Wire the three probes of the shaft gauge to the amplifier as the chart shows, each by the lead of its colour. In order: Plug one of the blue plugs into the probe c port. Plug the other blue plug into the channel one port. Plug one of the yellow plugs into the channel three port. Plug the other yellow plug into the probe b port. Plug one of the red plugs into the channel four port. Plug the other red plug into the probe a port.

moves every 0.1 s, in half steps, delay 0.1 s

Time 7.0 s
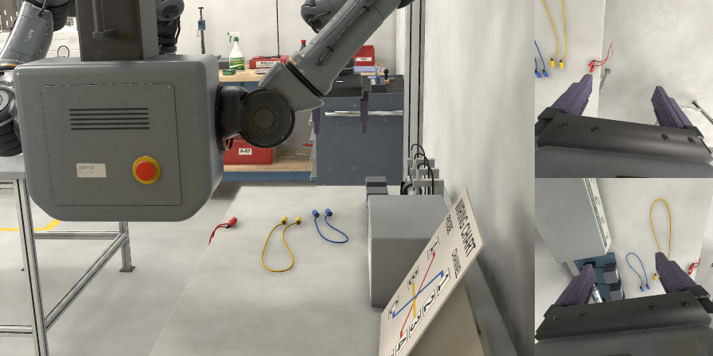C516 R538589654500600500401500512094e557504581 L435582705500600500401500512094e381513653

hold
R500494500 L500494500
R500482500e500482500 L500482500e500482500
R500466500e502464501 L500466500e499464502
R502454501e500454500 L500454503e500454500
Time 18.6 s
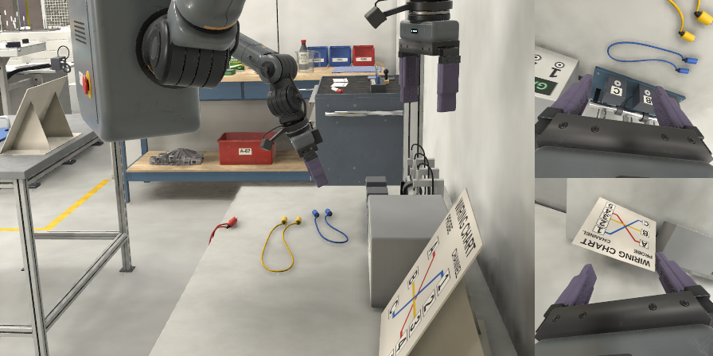C516 R561555536500600500464500593094e506470486 L529628694537593506487499599094e451526728

L507536540500474500500
L507538545499472498500
L504538543499472498500
L504536543500472500500e504528499
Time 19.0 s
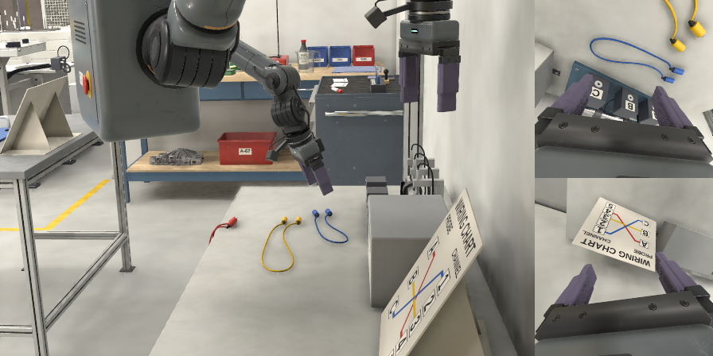C516 R561555536500600500464500593094e506470486 L530636703535593513466500594094e452531728

L506538543502470499500e507532497
L506540543502470499500e513526495
L502536538500474500500
L502530533500476500500
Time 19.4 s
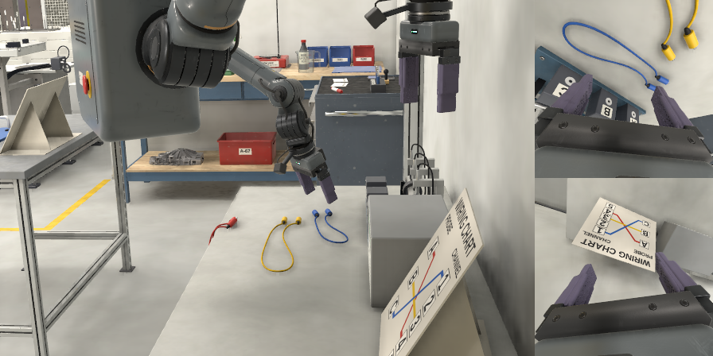C516 R561555536500600500464500593094e506470486 L531645713532593520447500585094e455537727

L504524526500482500500
L505516517500488500500
L502506510
L499502503502498499500
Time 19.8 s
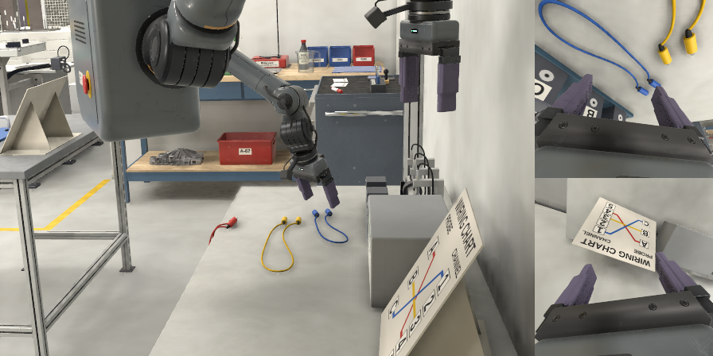C516 R561555536500600500464500593094e506470486 L532648717529593523438500579094e456539726

hold
hold
L501500504500494500460
L501502508500488500460
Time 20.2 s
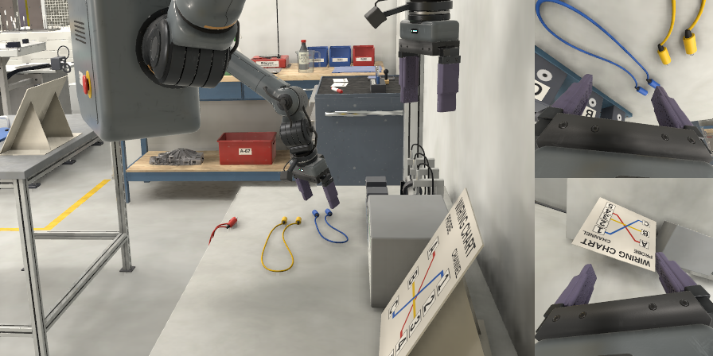C516 R561555536500600500464500593094e506470486 L532649717529592525436499577094e457540726

L500504511500482500460
L501506513498478501500
L501504514500472500500
L498504518500470500460e510520492
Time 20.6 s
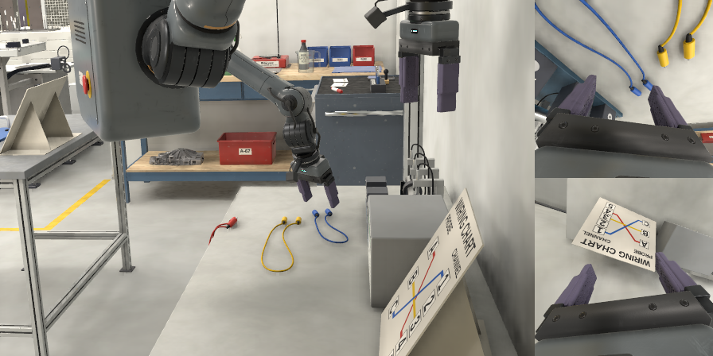C516 R561555536500600500464500593094e506470486 L532650720525593529424500565069e459541725

L498506516500470500463e508522493
L496506517500468500500e508522493
L500506517500468500500e509526490
L500506517500468500500e510532487
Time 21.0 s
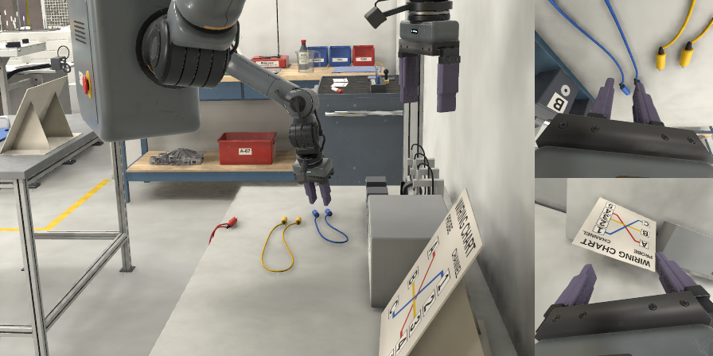C516 R561555536500600500464500593094e506470486 L532651724517593534411500545032e461547723

L501506514500468500500e499550487
R500500500 L501506514500468500500e490568485
L498508518500468500500e489578477
L501506519500470500500e493574471
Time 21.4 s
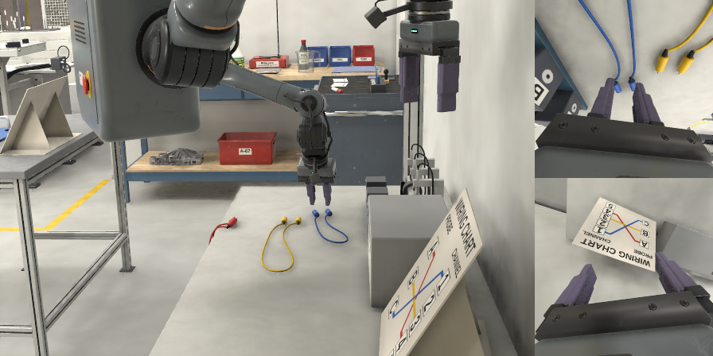C516 R561555536500600500464500593094e506470486 L532652727508593536402500522032e459560719

L500506517500470500500e500568466
L499506515500468500500e505562464
L498506516500468500500e508556460
L499504515502468499500e513546461
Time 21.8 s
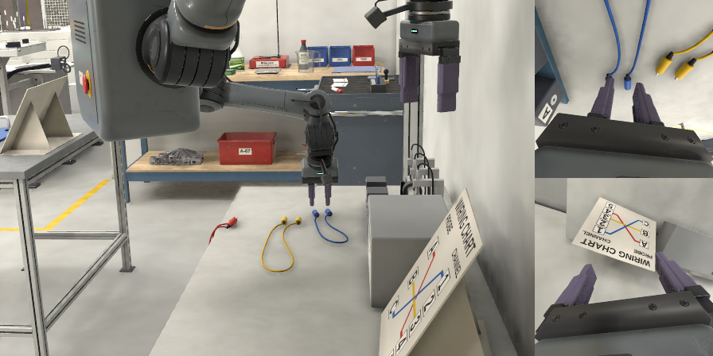C516 R561555536500600500464500593094e507470486 L531654731499593537400500498032e460574711

L499506513502472499500e515534466
L500506511500474500500e515524473
L499504509500480500500e513514478
L500502506502486499500e508508486
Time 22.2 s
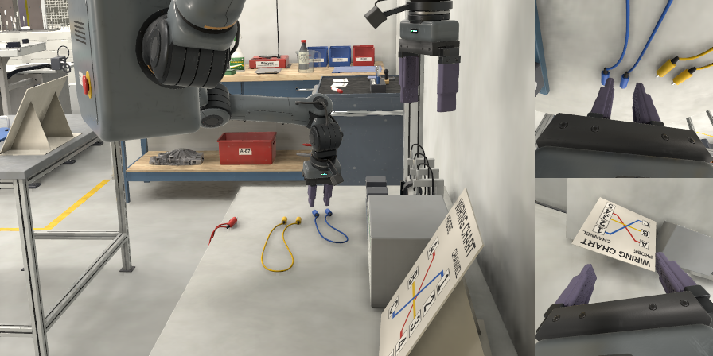C516 R561555536500600500464500593094e506470486 L531655733492593536402499479032e463580705

hold
L500500500500498500500
hold
hold
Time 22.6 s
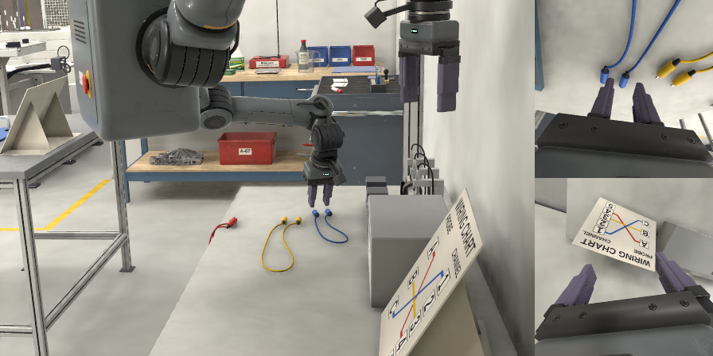C516 R561555536500600500464500593094e507470486 L531655734491593536403500475032e464580704

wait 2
L499500503500500500495
L498502505500502500500e495506498
L498504507e490510497
L496506506500504500500e491510499
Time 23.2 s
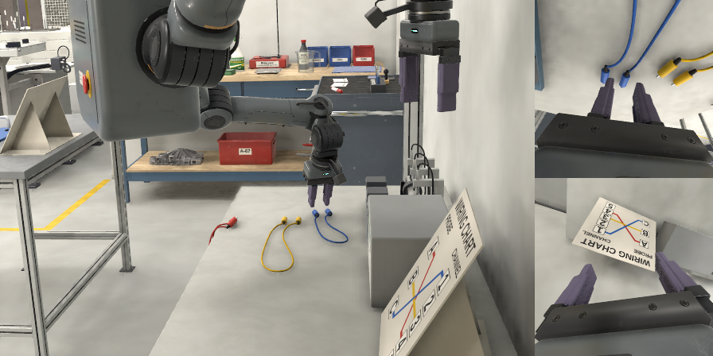C516 R561555536500600500464500593094e507470486 L531655735491593536403500476027e463581704

L497506508e490508502
L497506508502504499500e489506500
L498508507e489506500
L498510505500504500500e491506499
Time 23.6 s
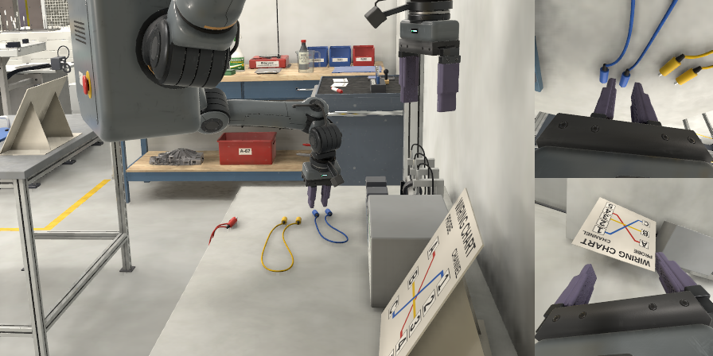C516 R561555536500600500464500593094e507470486 L530657736492593537402500479027e461583704

L498508505500504500500e492506501
L498508505500504500500e492506501
L498510505500504500500e491508499
L500510504500504500500e490506497
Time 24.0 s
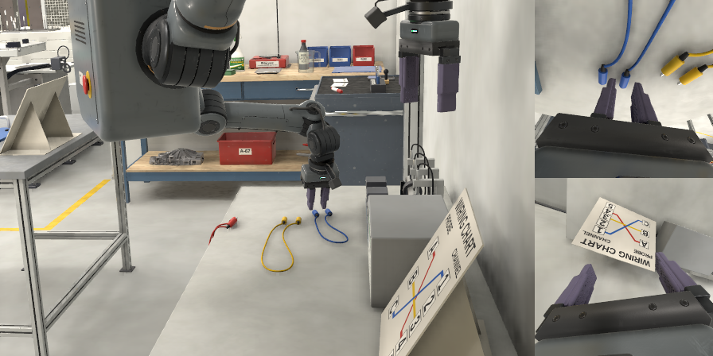C516 R561555536500600500464500593094e506470486 L530659737493593537402500481027e459584704

L500510504e490506497
L499510503e493506498
L498512501
L501512502
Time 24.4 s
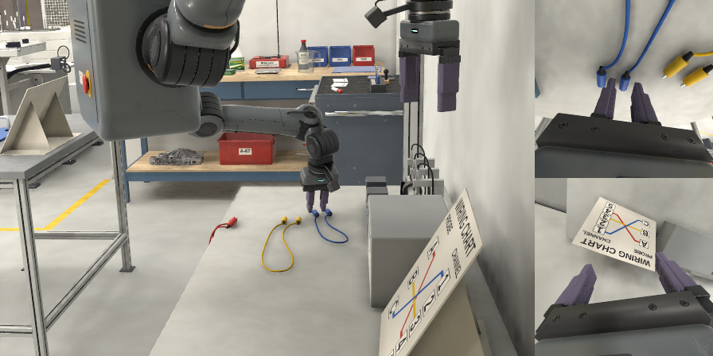C516 R561555536500600500464500593094e507470486 L529661738493593537402500483027e458585703

L501510502
L500510500
L500510500
L500508500
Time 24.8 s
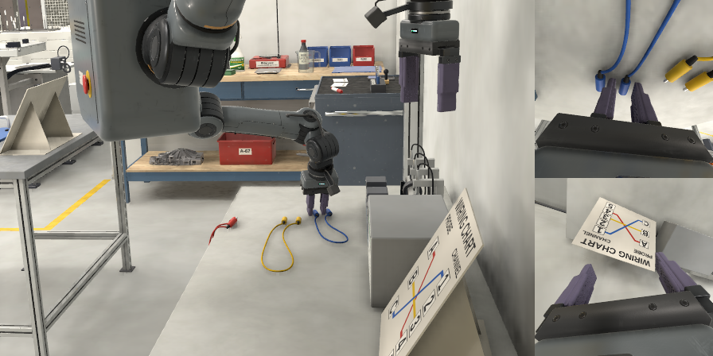C516 R561555536500600500464500593094e507470486 L529664738493593537402499483027e458585703

hold
L500502500
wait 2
L500500500500500500473
hold
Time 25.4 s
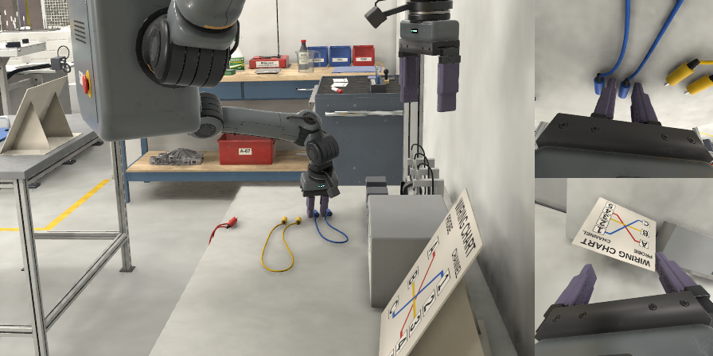C516 R561555536500600500464500593094e507470486 L529664738493593537402500483027e458585703

L500502500
hold
hold
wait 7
L499490498500502500500
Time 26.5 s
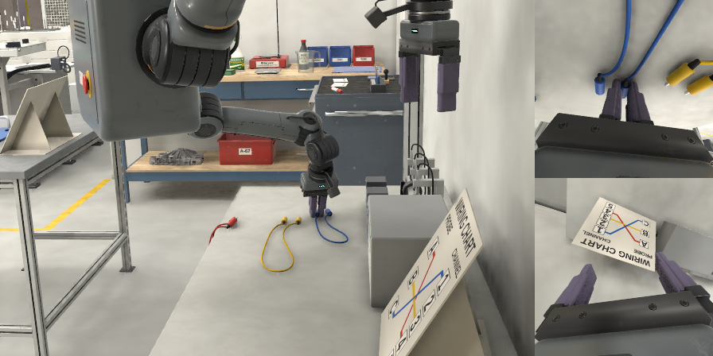C516 R561555536500600500464500593094e507470486 L530664738493593537402500483013e458585703

L499478496500504500500e493506498
L500466496500506500500e489512494
L500464494500510500500e489516489
L501476491500518500500e484516493
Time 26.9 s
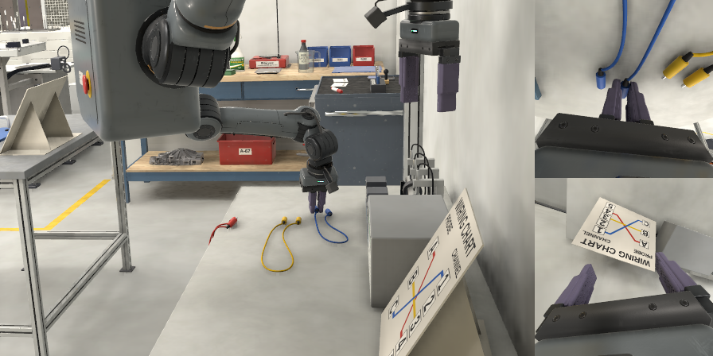C516 R561555536500600500464500593094e507470486 L529659737495593537401500487013e455588702

L502488489501526502500e480514497
L504492488501530502500e476512499
L504494488500530500500
L502496484500530500500
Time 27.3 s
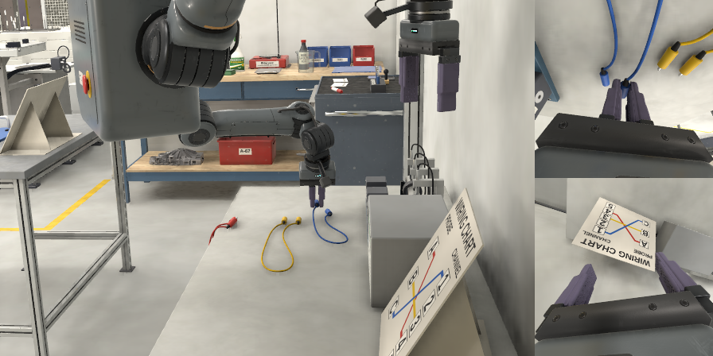C516 R561555536500600500464500593094e507470486 L530656735502593537400499507013e450590702

L504496481500530500500
L505496481500530500500
L503496480500530500500
L503496480498530501500
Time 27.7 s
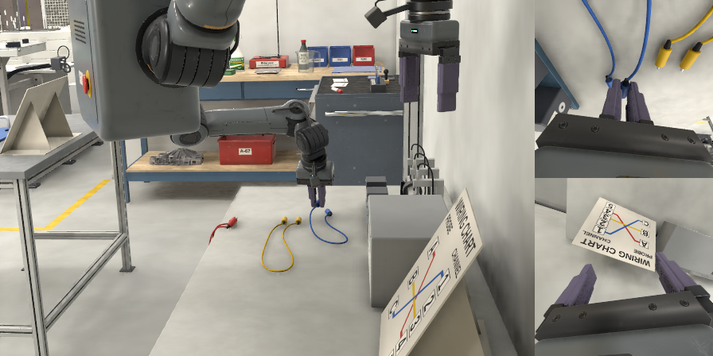C516 R561555536500600500464500593094e507470486 L531655731510593536404499530013e446590705

L505496479498530501500
L507496478499530498500
L506498476499530498500
L505498474500530500500
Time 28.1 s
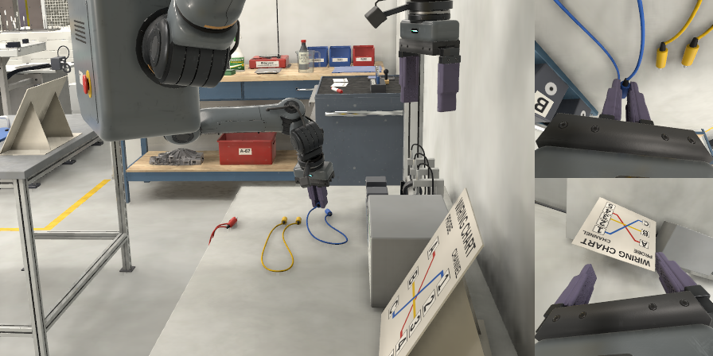C516 R561555536500600500464500593094e507470486 L532654726519593532414500551013e442588707

L507496474500530500500
L507498474500530500500
L505498474500532500500
L505498474498532501500
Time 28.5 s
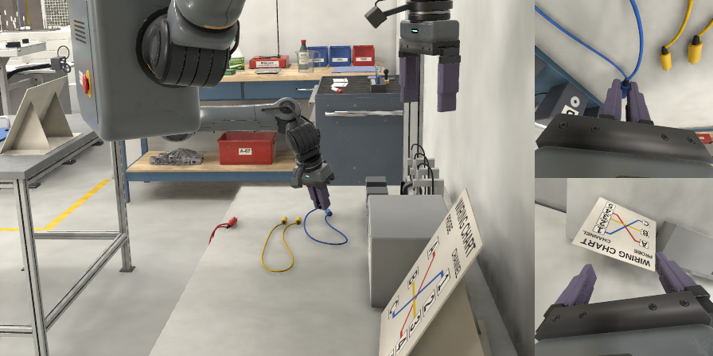C516 R561555536500600500464500593094e507470486 L533654720526593527428499570013e439587709

L505498474498530501500
L507498474500530500500
L507498474500530500500e494490511
L507498474500530500500e498490511
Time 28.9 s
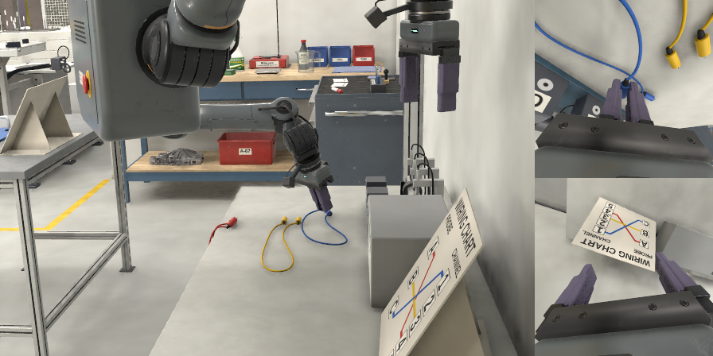C516 R561555536500600500464500593094e507470486 L535653714531593520447500585013e437586711

L510498475499530498500
L509500473499530498500
L509502473500530500500
L511502472500530500500
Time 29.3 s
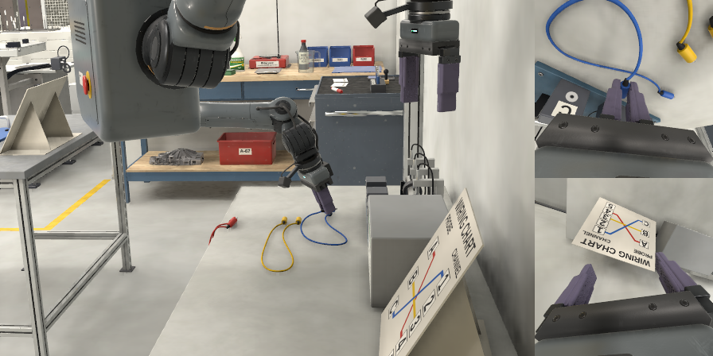C516 R561555536500600500464500593094e506470486 L536653708536593513468500595013e437585712

L514502469498530501500
L516504468498530501500
L519506467500530500500
L522506468500530500500
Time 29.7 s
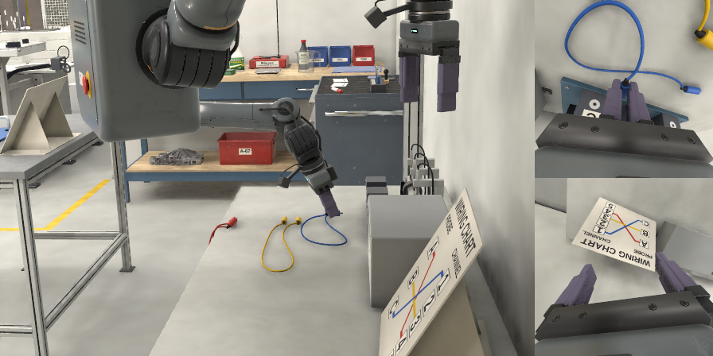C516 R561555536500600500464500593094e506470486 L540654702537593503490500600013e441585711

L523506472500528500500
L526506479500524500500
L528504483500516500500
L528502489500508500500
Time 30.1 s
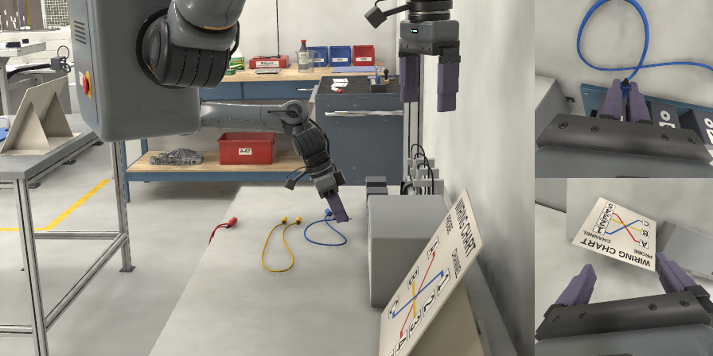C516 R561555536500600500464500593094e506470486 L545655696537593496510500599013e447585709

L523504493
L514502499
hold
hold
